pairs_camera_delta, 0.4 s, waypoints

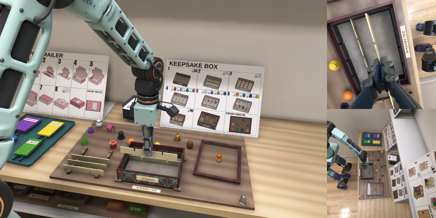R -49 134 828, -2 87 48, -19 47 -86, 1. Base. Camera 626, 2 -88 -48

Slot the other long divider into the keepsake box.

position x=+10 y=+13 z=+2 rotation rx=-0.1 ry=+0.1 rz=-0.3 grip=-1 | base forward=+0 left=+0 turn_left=+0.0
